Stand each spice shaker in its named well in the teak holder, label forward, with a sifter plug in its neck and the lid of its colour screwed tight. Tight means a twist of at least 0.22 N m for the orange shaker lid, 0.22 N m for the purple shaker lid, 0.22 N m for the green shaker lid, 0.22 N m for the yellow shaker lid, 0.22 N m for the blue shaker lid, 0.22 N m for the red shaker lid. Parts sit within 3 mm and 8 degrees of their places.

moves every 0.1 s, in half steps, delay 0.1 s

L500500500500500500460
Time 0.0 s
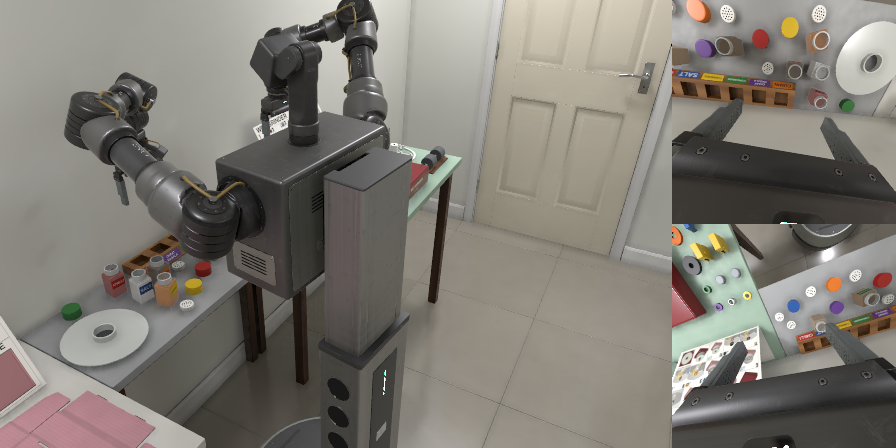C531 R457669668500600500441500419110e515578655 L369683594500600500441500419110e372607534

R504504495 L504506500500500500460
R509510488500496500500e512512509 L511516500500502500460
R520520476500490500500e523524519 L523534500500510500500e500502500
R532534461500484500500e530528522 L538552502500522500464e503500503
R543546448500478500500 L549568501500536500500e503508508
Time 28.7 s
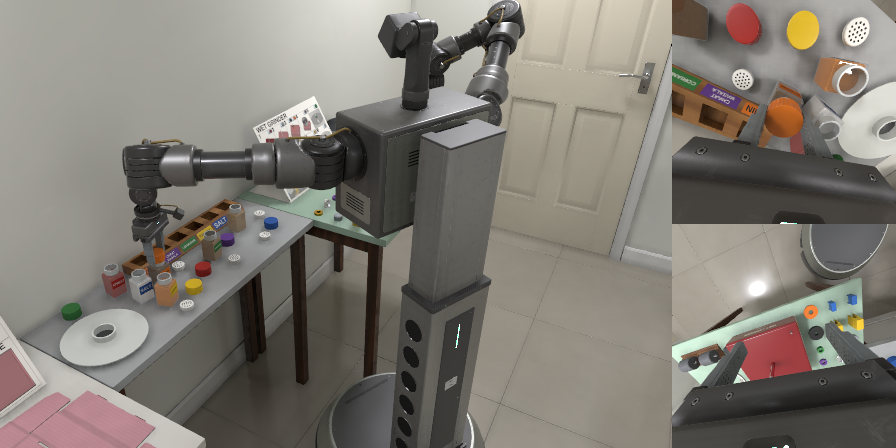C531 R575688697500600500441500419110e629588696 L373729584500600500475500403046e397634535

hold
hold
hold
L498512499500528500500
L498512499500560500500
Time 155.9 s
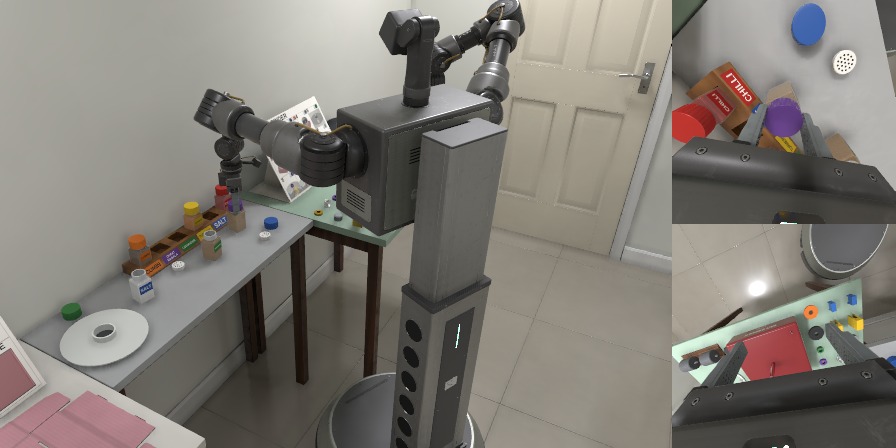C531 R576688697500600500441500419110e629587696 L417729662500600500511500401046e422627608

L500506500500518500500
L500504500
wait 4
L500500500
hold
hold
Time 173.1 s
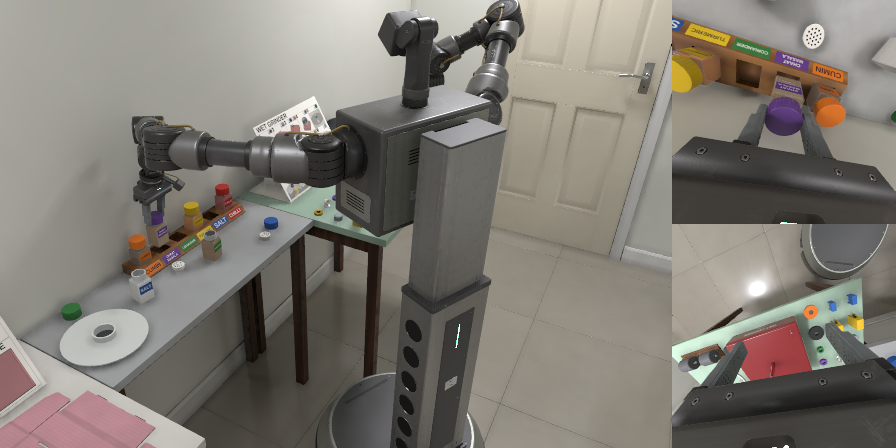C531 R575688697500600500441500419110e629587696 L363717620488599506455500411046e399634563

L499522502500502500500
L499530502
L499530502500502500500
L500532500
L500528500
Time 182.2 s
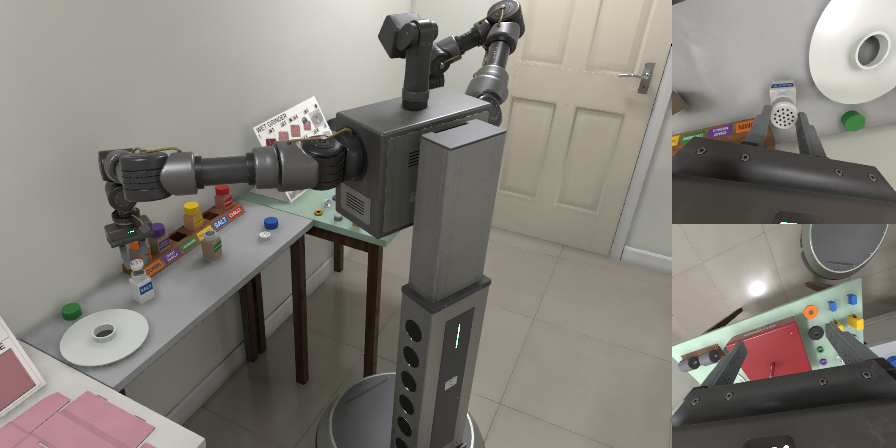C531 R575688697500600500441500419110e629587695 L365723567500600500417500444035e399634522

L500524500
L500520500
L501516498
L500510500
hold
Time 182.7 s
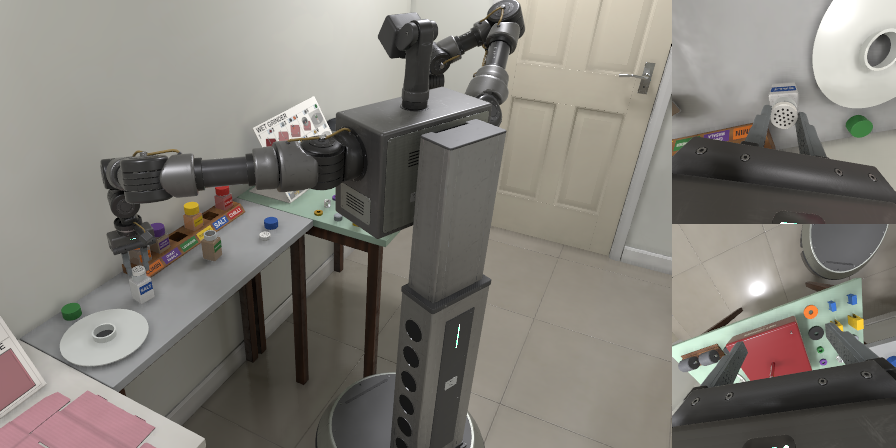C531 R575688697500600500441500419110e629587695 L365728567500600500417500444035e399635523

hold
hold
L500502500500502500525
hold
L501502498500500500500
hold
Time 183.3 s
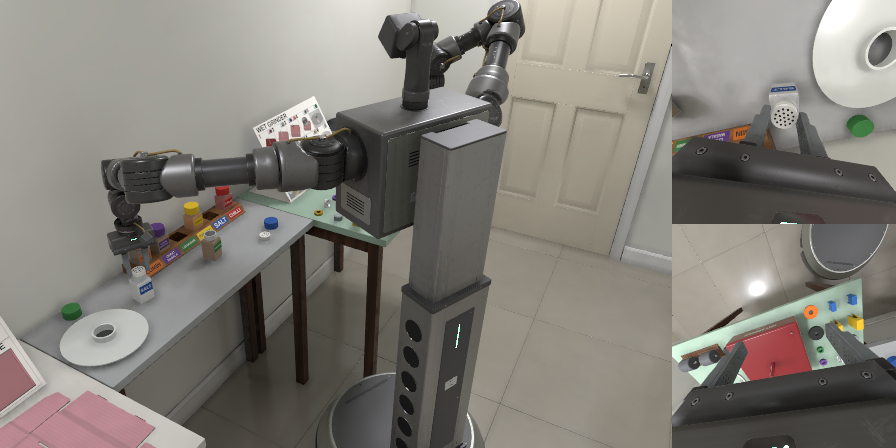C531 R575688697500600500441500419110e629587695 L365728568500600500417500445052e399636523

hold
L500500500
L500492500
L501478503
L510458514
L525440531
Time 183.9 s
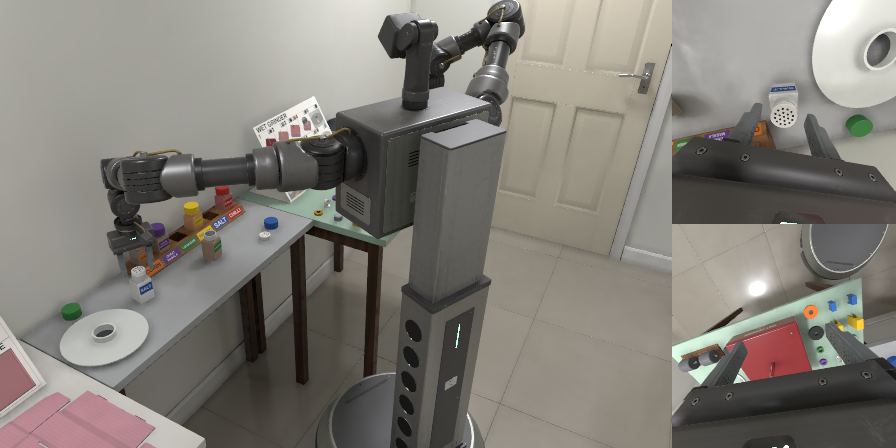C531 R575688697500600500441500419110e629587695 L365725568500600500417500444060e399634522

L542438552e498464516
L558452573500502500500e495456536
L567472588e492464555
L572490592499502497500e491478563
L574502592499504497500
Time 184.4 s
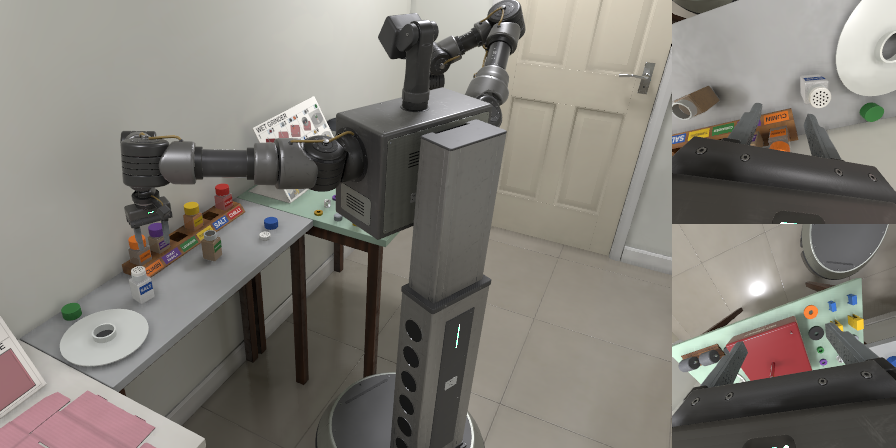C531 R575688697500600500441500419110e629587695 L379714584499600500416499445060e398626532

L574510592
L572514592501504498500
L573520590
L572524592502504501500e506502592
L570526591502504501500e509506593
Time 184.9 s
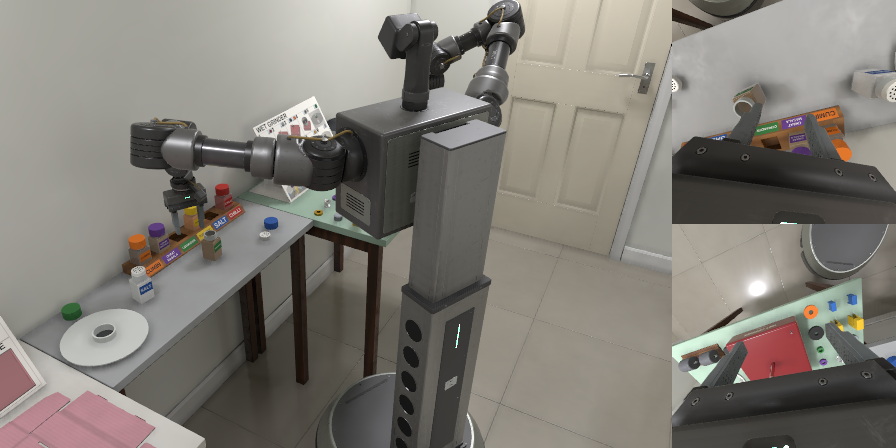C531 R575688697500600500441500419110e629587695 L398717608500600500415500448060e398626555

L571530589500504500500e514514597
L572534587e519522597
L569536588500504500500e526522600
L569534588
L571534589501504498500
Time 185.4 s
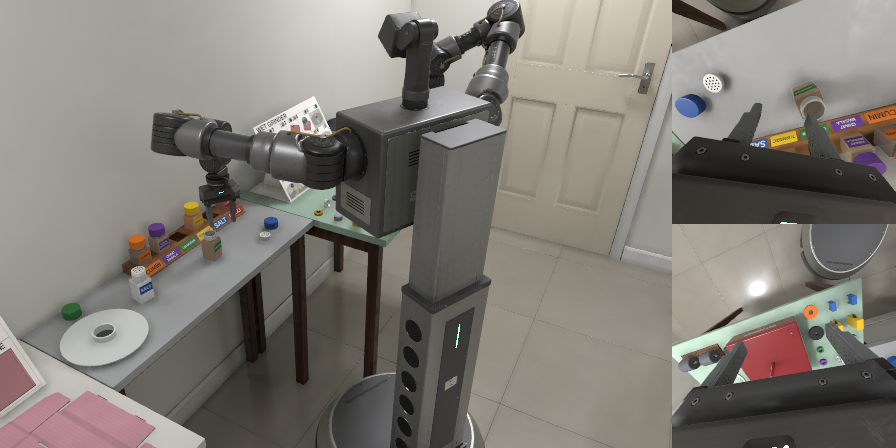C531 R575688697500600500441500419110e629587695 L416726631500600499413499451060e404632581

L570534586
L568536586502504501500
L570536586e560526591
L568536586
L565536582500502500500
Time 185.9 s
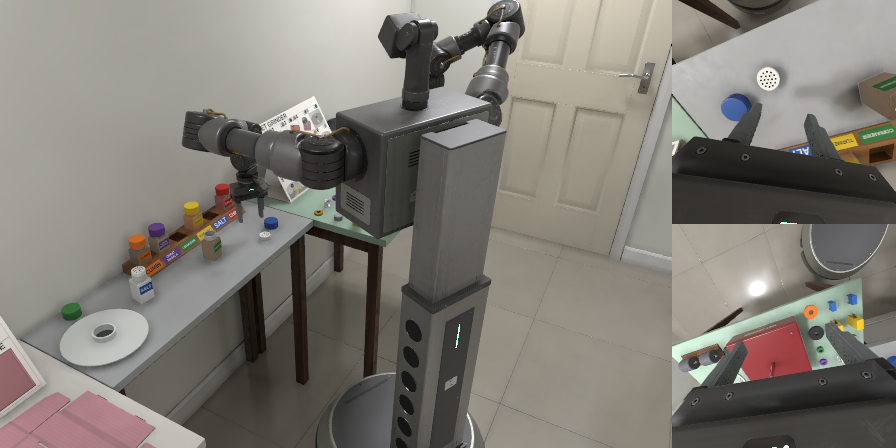C531 R575688697500600500441500419110e629587695 L435735654500600500412500453060e419640605

L554532567
L538524547
L519514524
hold
L500502500
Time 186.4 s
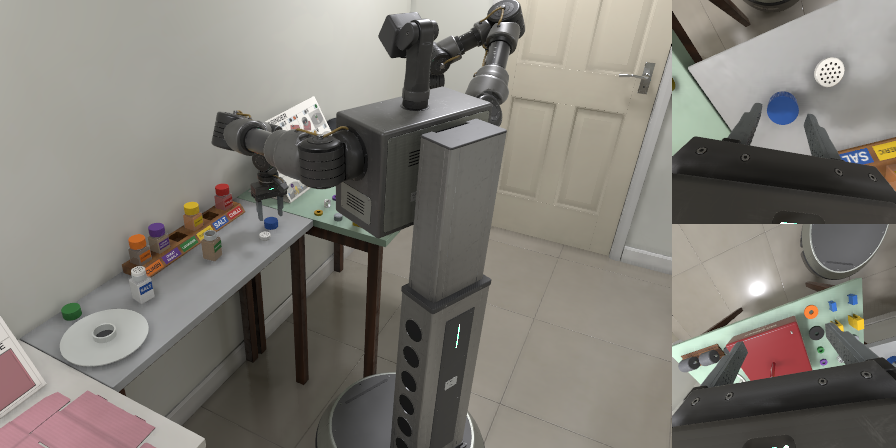C531 R575688697500600500441500419110e629587695 L446742667500600499411500454060e430645615

hold
L500500500
hold
hold
hold
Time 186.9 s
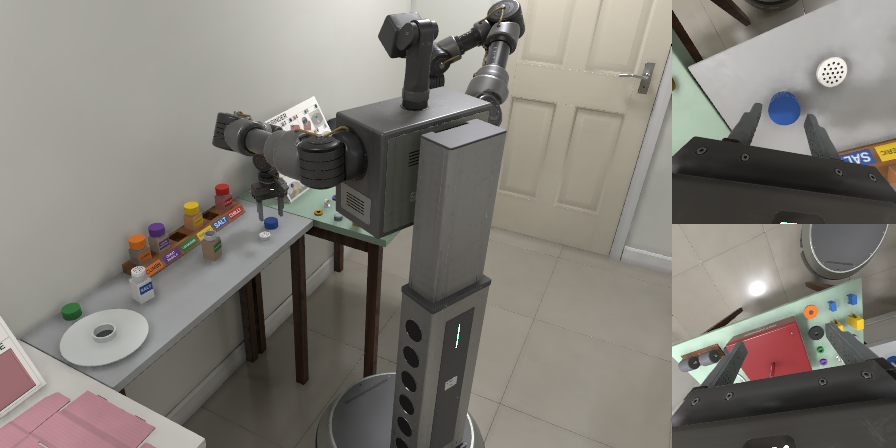C531 R575688697500600500441500419110e629587695 L446742667500600500411500454060e430645615

L498506499
L498514499
L500524500
L500530500
L500526500
L500518500
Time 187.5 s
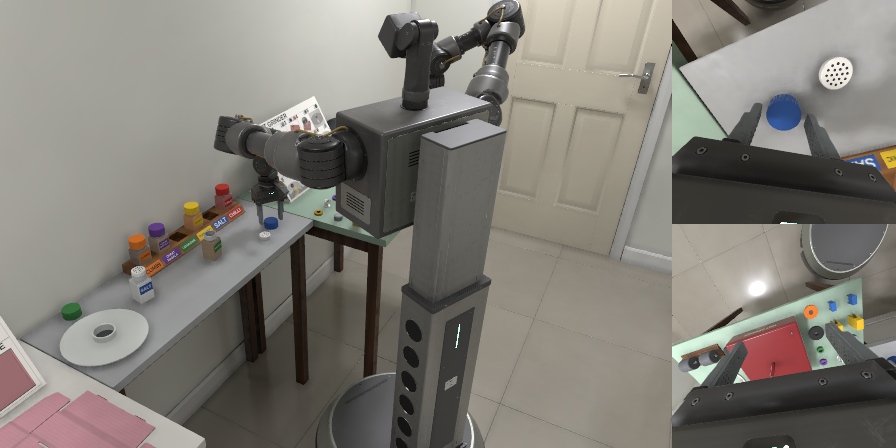C531 R575688697500600500441500419110e629587695 L445747667500600499411500454060e431649615

L500510500
hold
hold
L500500500502500501473
hold
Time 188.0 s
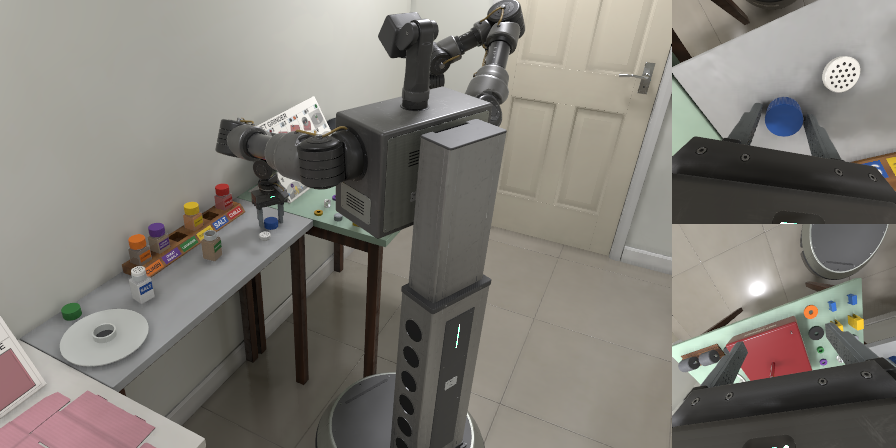C531 R575688697500600500441500419110e629587695 L445749667500600500411500454060e431650615

hold
hold
hold
hold
L495488492
L487474482
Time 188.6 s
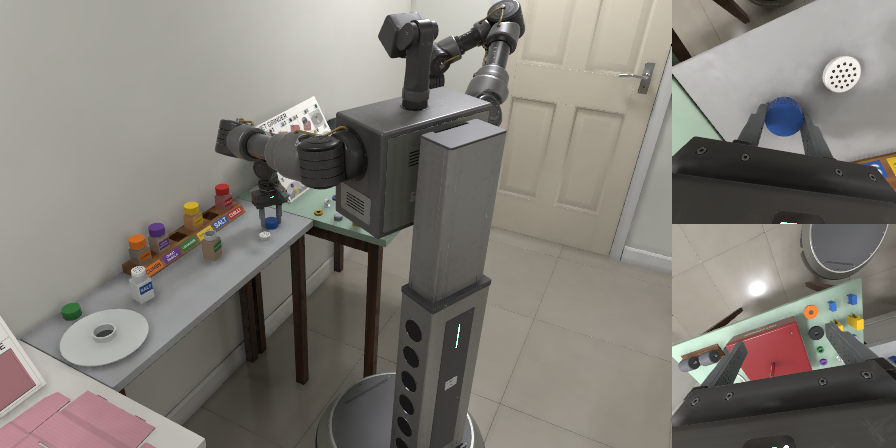C531 R575688697500600500441500419110e629587695 L445748666500600500411500454046e430649615

L471458463500498500500
L457448445498496499500
L445440432499490497500
L441442424499482497500
L438442421500476500500
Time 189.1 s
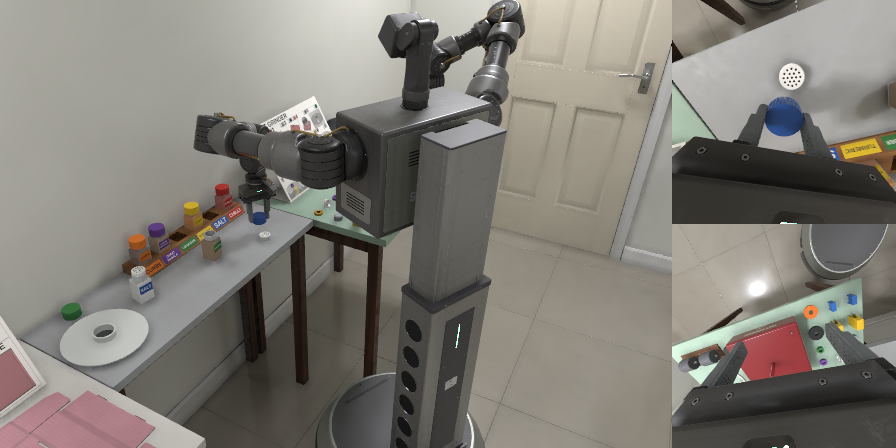C531 R575688697500600500441500419110e629587695 L434735652500600500415500447046e415641600

Re501500498 L436446420500474500500e447460416
L435452418498472499500
L436458416498470499500e459460412
L434464415498468499500e464458409
L430470414500466500500e472468410
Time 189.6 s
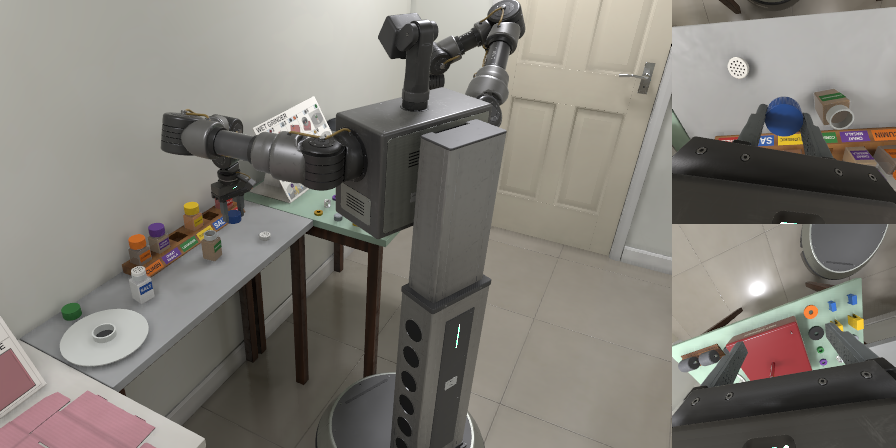C531 R575688697500600500441500419110e629587695 L416723631500600500431500427046e403630577

L431480412500466500500e474484405
L431486412500466500500
L429492411498464499500
L429498411498464499500
L428500408499466502500
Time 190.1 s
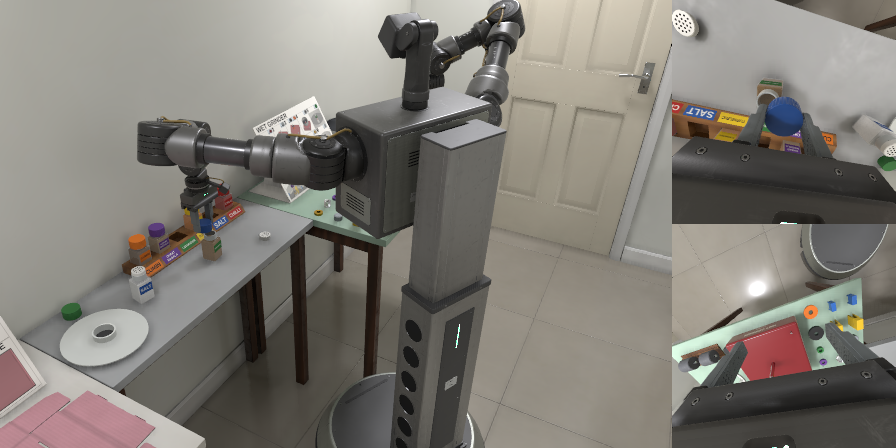C531 R575688697500600500441500419110e629587695 L398719608501600500458500409046e397629552

L430500409499468502500
L430498409500470500500e503498420
L429500411500470500500
L429500411499472502500
L431500412499476502500
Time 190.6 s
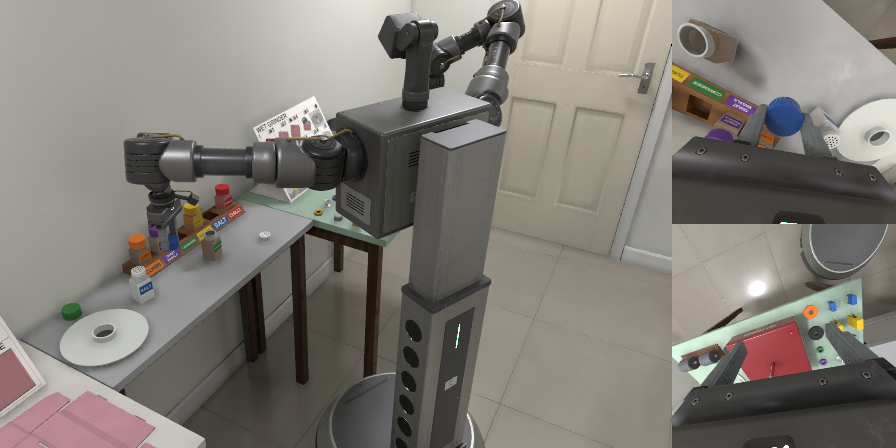C531 R575688697500600500441500419110e629587695 L379720585500600500484500401046e398630531

L434502415500480500500
L440504422500484500500
L456506442497490501500
L471506463
L487504484
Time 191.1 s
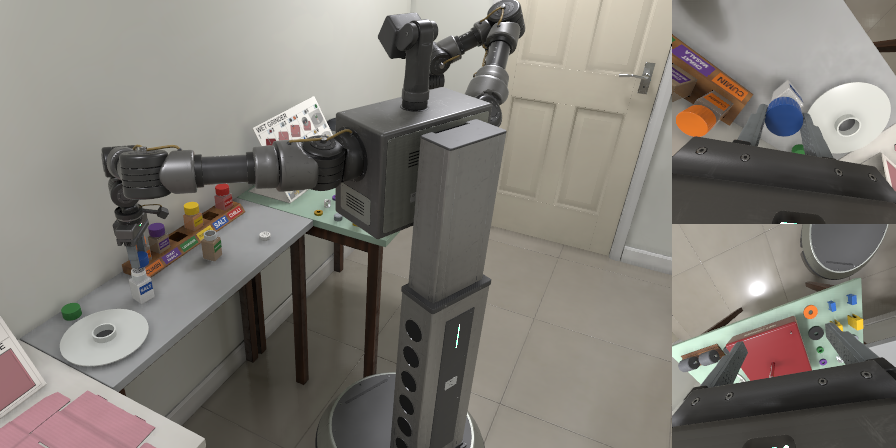C531 R575688697500600500441500419110e629587695 L365721568500600500496500400046e399632522

hold
hold
hold
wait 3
L500510500
L500522500502500501500
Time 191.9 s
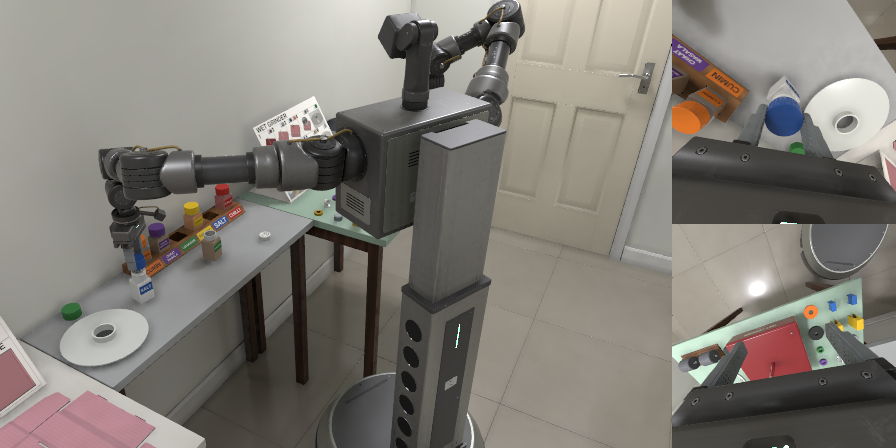C531 R575688697500600500441500419110e629587695 L365721567500600499496499400046e399633522

L500530500
Re498500499 L500532500e497504507
L500530500
L499524502
L502514501
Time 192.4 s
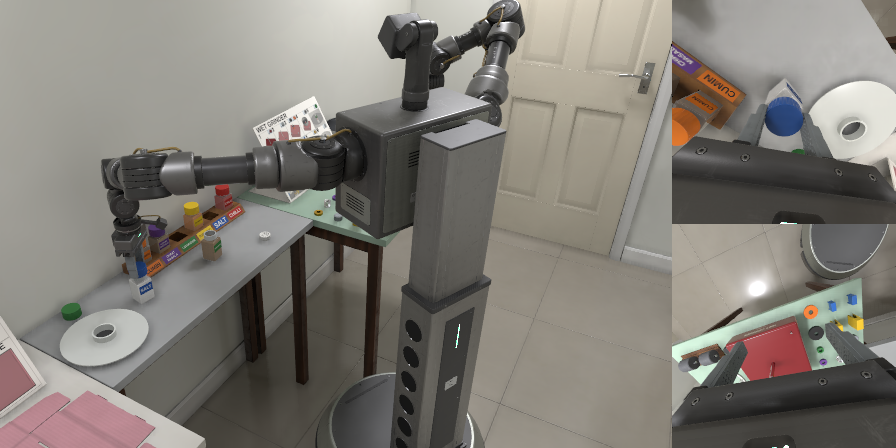C531 R575688697500600500441500419110e629587695 L365728567500600500496500400046e399634524

hold
hold
hold
hold
hold
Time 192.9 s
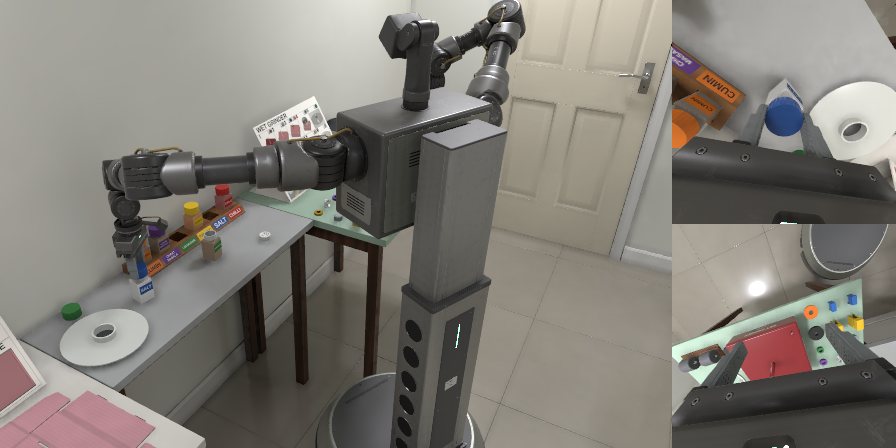C531 R576688697500600500441500419110e629587695 L365728567499600500496500400046e399634524

L500512500501530498500
L500512500501564498500
L500512500500590500500
L500512500500608500500
L500512500501616498500e500492506
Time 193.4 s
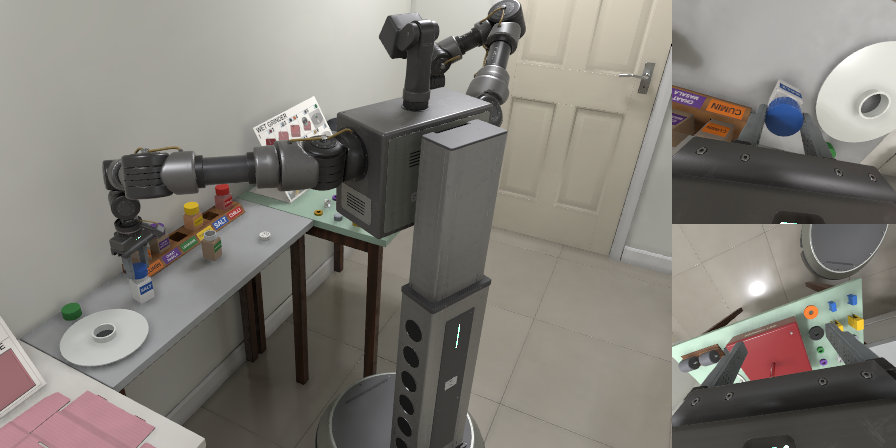C531 R576688697500600500441500419110e629587695 L365728568499600500442500419046e399634524

L500512500501618498500e499498504
L502512501500616500500
L502512501500618500500
L500512500500618500500
L500512500501618498500
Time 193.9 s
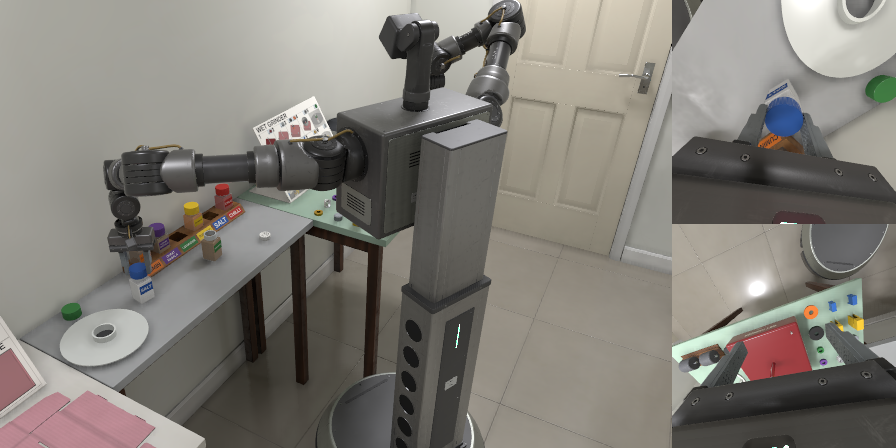C531 R576688697500600500441500419110e629587695 L365729568500600500401500510046e399632524

L503512499500616500500
L503512499500618500500e500508496
L501512498500618500500e501510498
L501512496500618500500
L501512496500618500500
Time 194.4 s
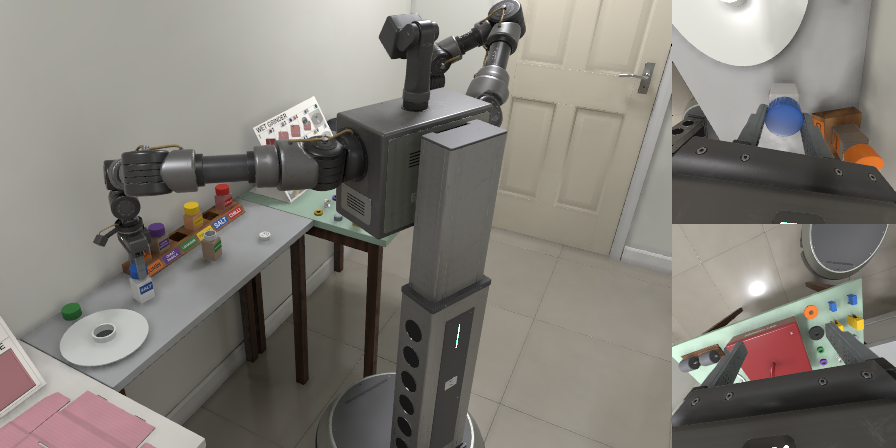C531 R576688697500600500441500419110e629587695 L365729568500600500459500591046e399633524

L501512496500618500500
L500512496498618499500
L500512496498618499500e498508499
L500512496500618500500e501512496
L500512496500618500500
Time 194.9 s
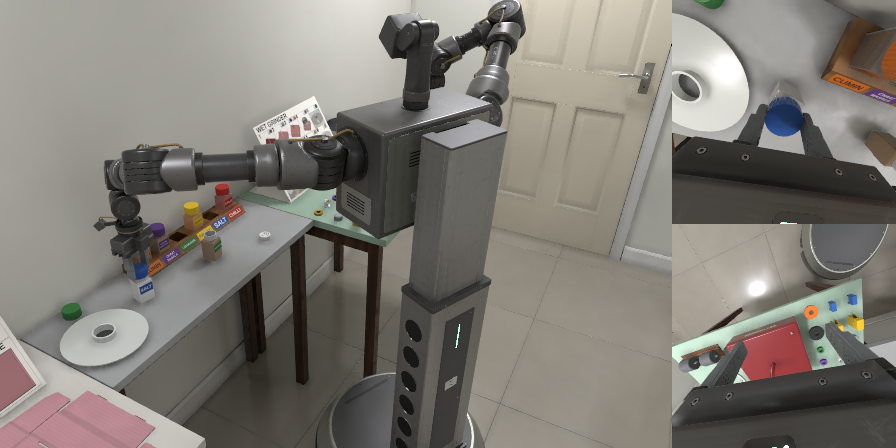C531 R576688697500600500441500419110e629587695 L365729568500600500559500581046e399633524

L500512496500616500500
L500512496500618500500e501508498
L499512497500618500500e501508498
L499512497500618500500e500506500
L499512497500618500500e501504503
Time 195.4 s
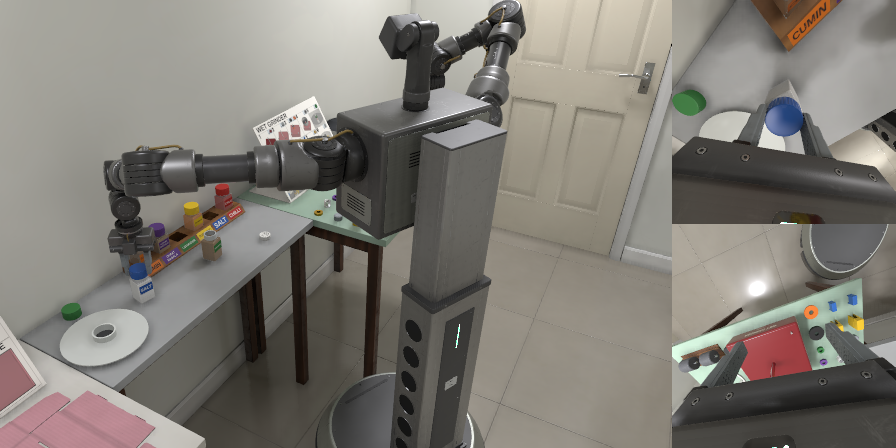C531 R576688697500600500441500419110e629587695 L365729568500600500600500490046e399633524

L497512497500614500500
L499510497500602500500
L499508497500582500500
L500506496500548500500
L500504496
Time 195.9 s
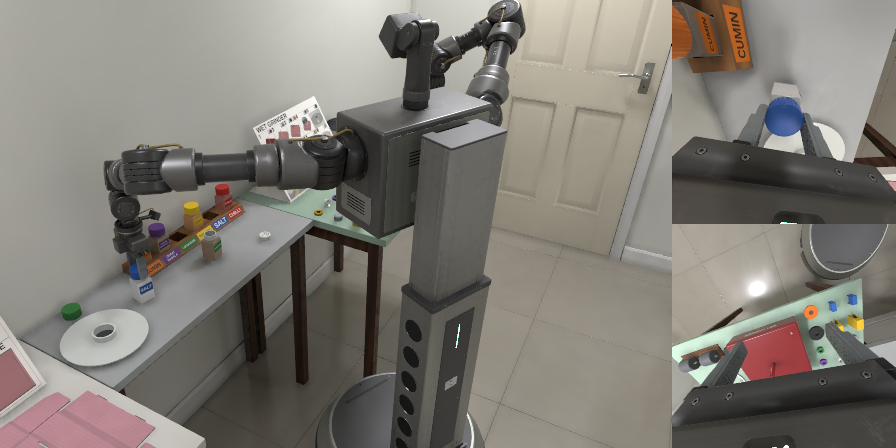C531 R576688697500600500441500419110e629587695 L365729568500600500564500423046e399632525

hold
L499502497
hold
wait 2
L501502498500500500514
L501502498500500500510
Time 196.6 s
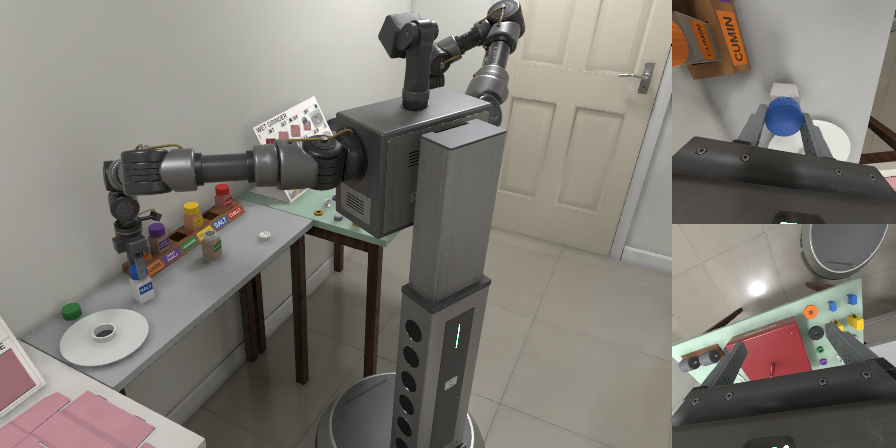C531 R575688697500600500441500419110e629587695 L365729567500600500563500422051e399632524

hold
hold
L500500500
hold
L500500500500486500500
L500498500500460500500
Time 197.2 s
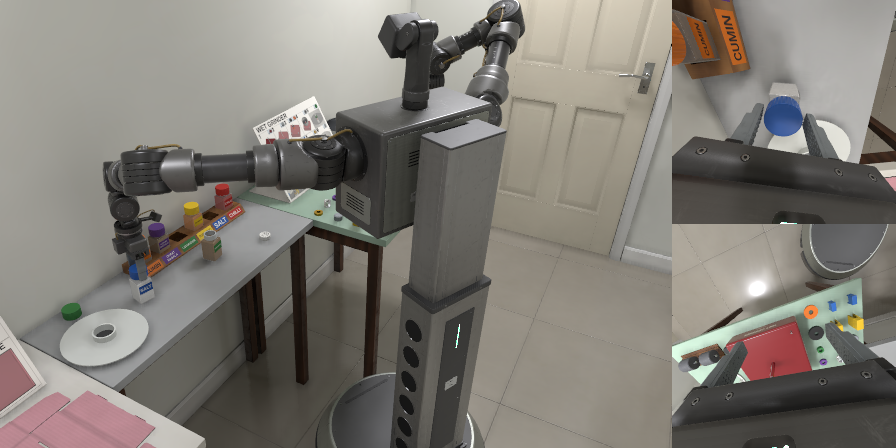C531 R575688697500600500441500419110e629587695 L365729567500600500565500424056e399632524

L500496500500432500500
L500498500500408500500
L499500502500392500500
L500500500498388499500
Re500502500 L500500500500388500500e500502500
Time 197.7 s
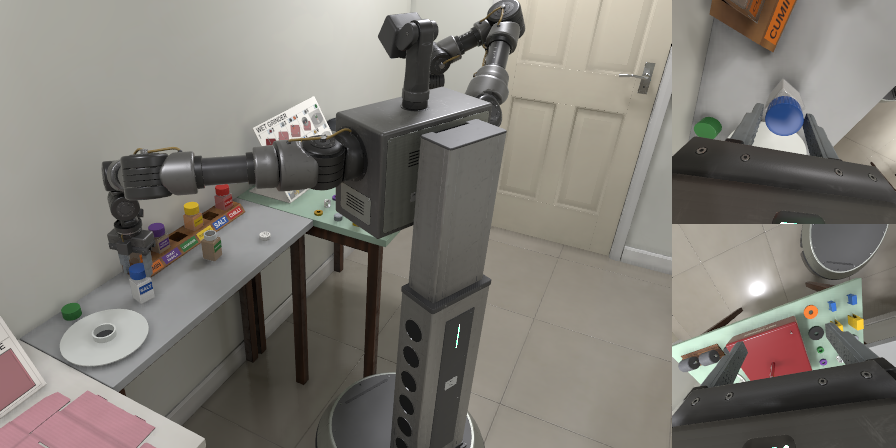C531 R575688697500600500441500419110e629587695 L365729567500600500600500496056e399635524

L500500500500388500500
L502498501500388500500
L500498500500388500500
L500500500500388500500
L500502500500388500500
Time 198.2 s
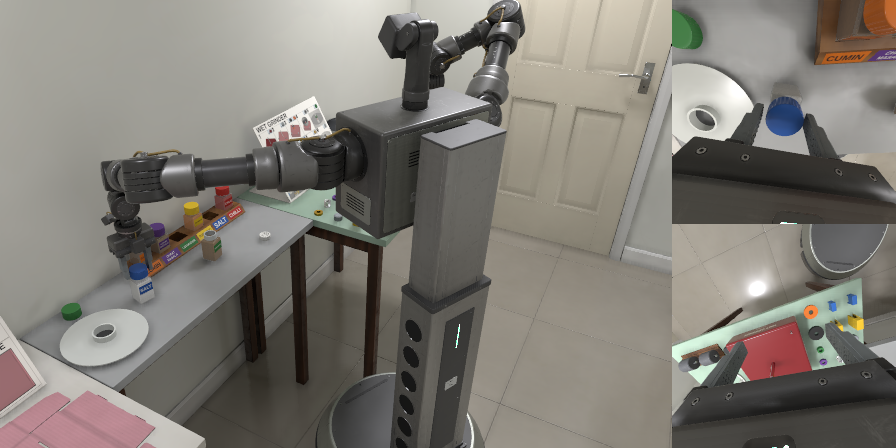C531 R575688697500600500441500419110e629587695 L365729567500600500556500583056e399636523

L500500500500388500500
L500500500500388500500e498504499
L502500501500388500500
L502500501500386500500
L500500500500386500500
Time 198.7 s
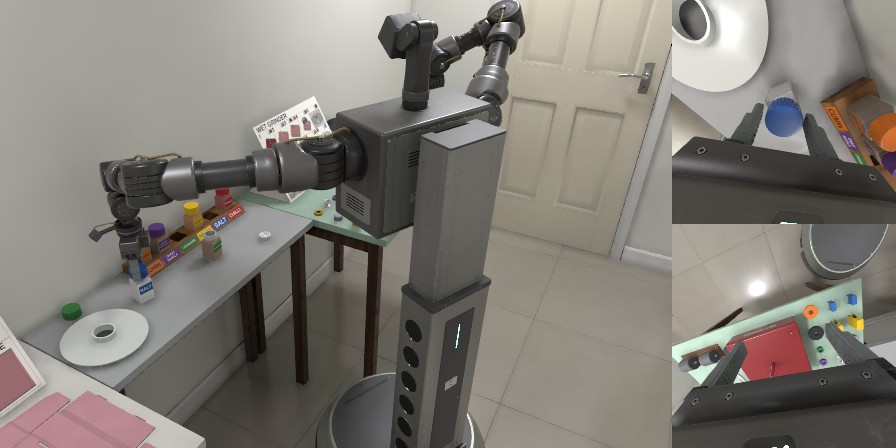C531 R575688697500600500441500419110e629587695 L365729567500600500459500591056e399638522

L500500500500388500500
L500500500500388500500e500498500
L500500500500390500500
L502498501500388500500
L502500501501386498500
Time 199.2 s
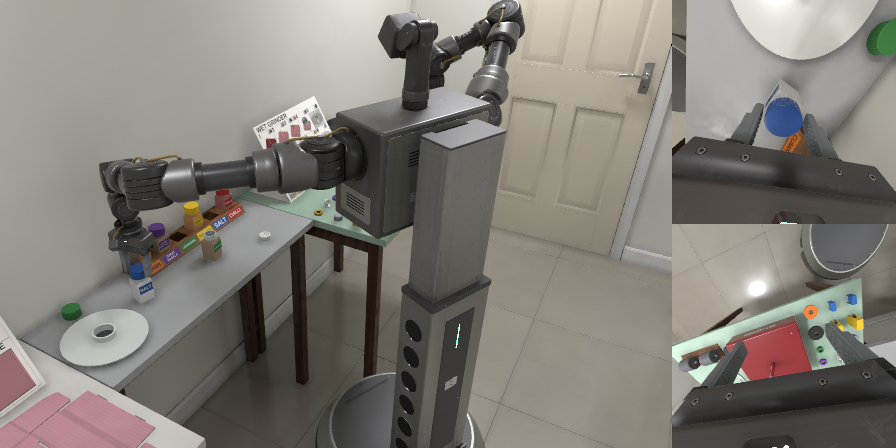C531 R575688697500600500441500419110e629587695 L365729567500600500401500515056e399639522

L500500500501386498500
L500500500500388500500
L500500500500388500500
L500500500500388500500
L500500500500388500500e500500500
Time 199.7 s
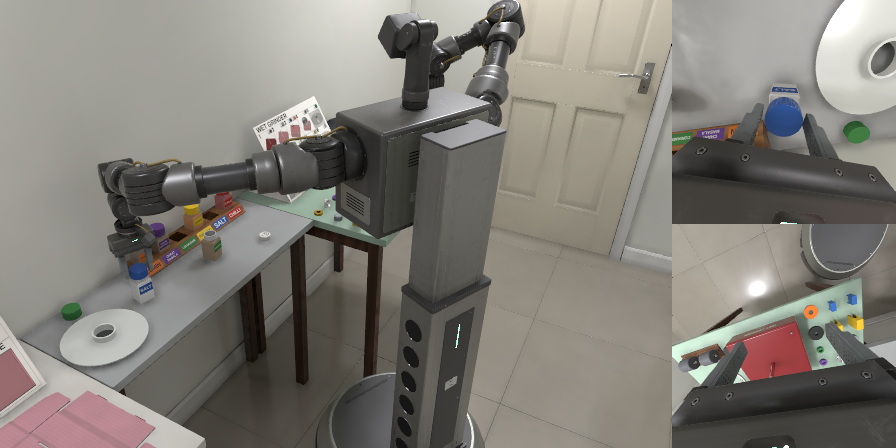C531 R575688697500600500441500419110e629587695 L365729567500600500436500423056e399641522

L502500501500388500500
L502498501501398498500
L500500500501414498500
L500500500500442500500
L500500500500472500500
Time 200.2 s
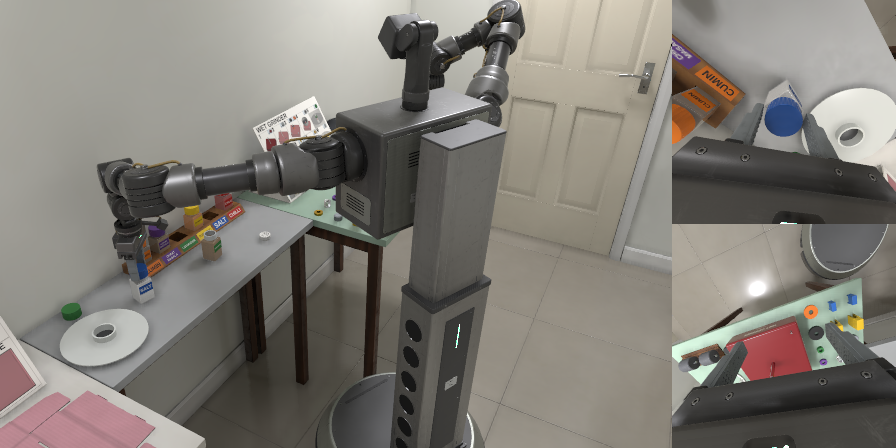C531 R575688697500600500441500419110e629587695 L365729568500600500512500401056e399642522

hold
hold
L500500500500502500477
hold
hold
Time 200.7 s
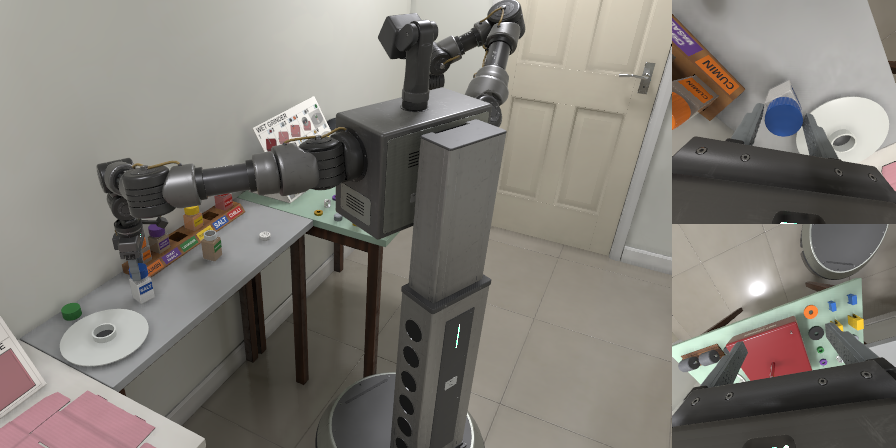C531 R575688697500600500441500419110e629587695 L365729568500600500515500401047e399642522

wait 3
L500506500
L500510500500504500500
L500512500500526500500
L500512500500554500500
L500512500500584500500
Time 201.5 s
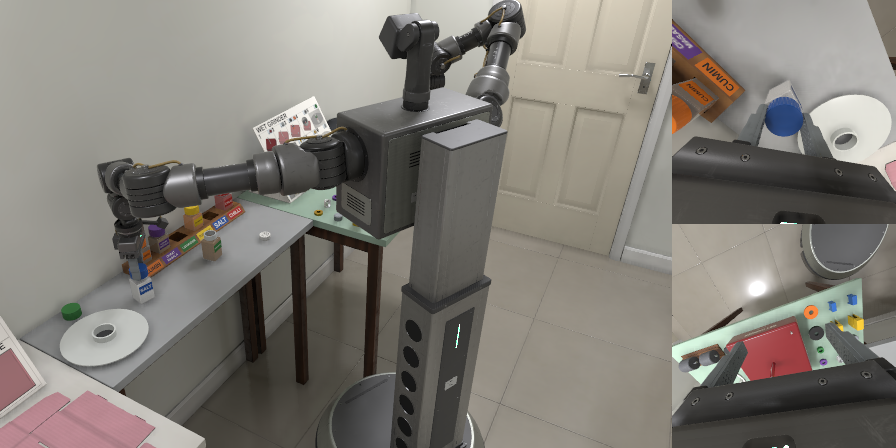C531 R576688697500600500441500419110e629587695 L365729568500600500503500400046e399642522

L500512500500602500500
L500512500500612500500e496492505
L500512500500614500500
L500512500500614500500
L500512500500614500500
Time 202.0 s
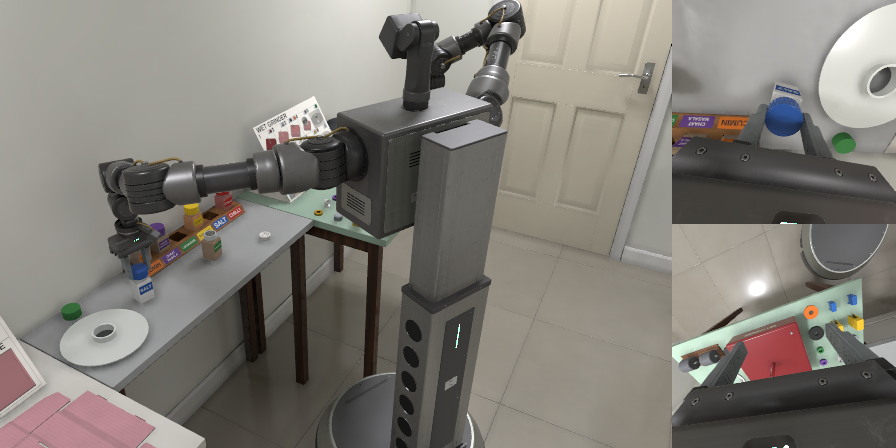C531 R576688697500600500441500419110e629587695 L365729568500600500422500438046e399640522

L500512500500616500500
L500512500500616500500
L500512500500614500500
L500512500500614500500e499490502
L500512500500614500500
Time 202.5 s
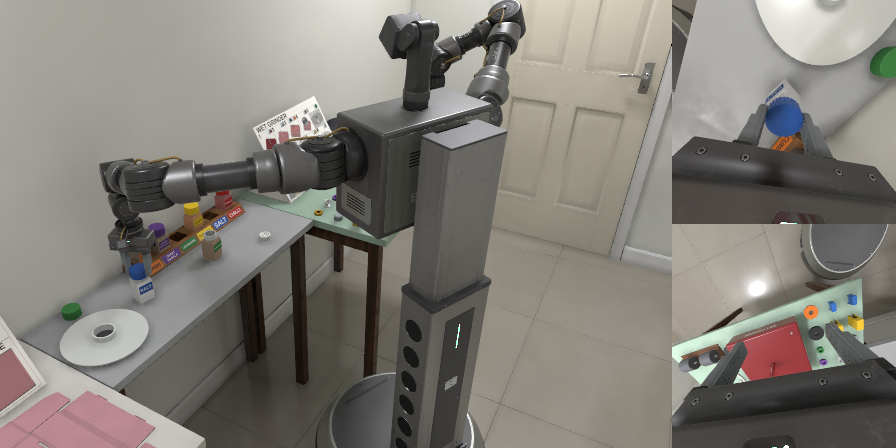C531 R576688697500600500441500419110e629587695 L365729568500600500406500534046e399639523

L501512498500614500500
L501512498500614500500
L501512498501614498500
L501512498500614500500
L501512498500614500500
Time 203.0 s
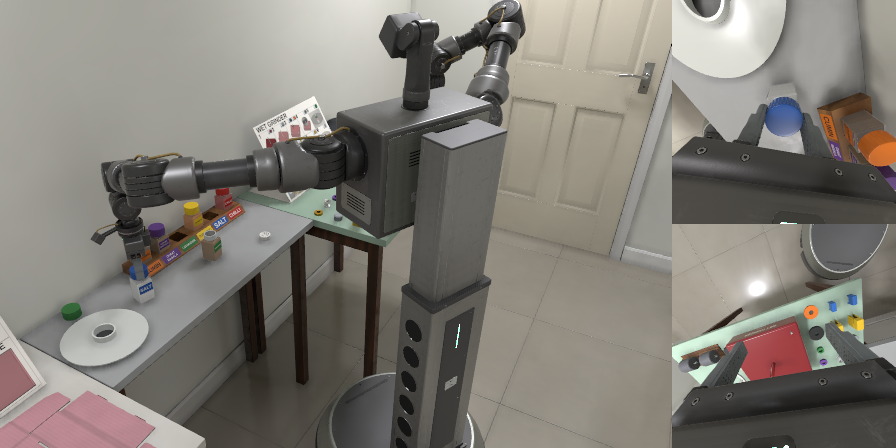C531 R576688697500600500441500419110e629587695 L365729568500600500479500598046e399638523

L501512498500614500500e497492501
L499512497501614498500e500488504
L499512497500614500500
L499512497500614500500
L499512497500612500500
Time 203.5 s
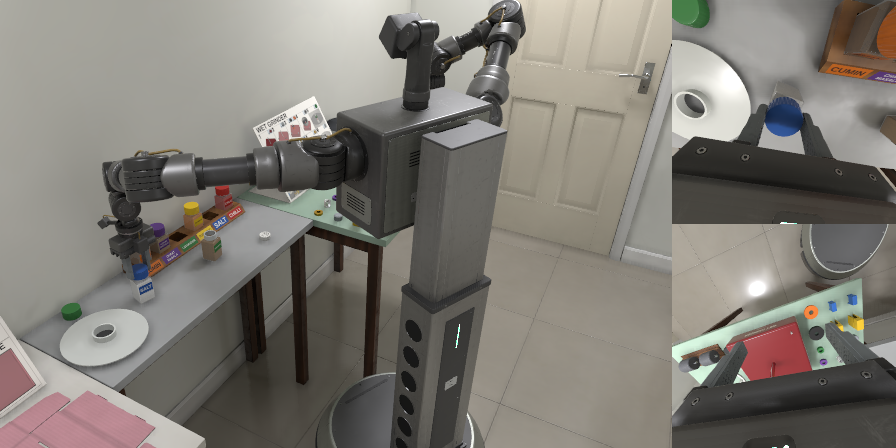C531 R576688697500600500441500419110e629587695 L365729568499600500572500569046e399635524

L499512497500614500500
L499512497500614500500
L499512497500614500500
Re498500499 L499512497500614500500e499490508
L499512497500612500500
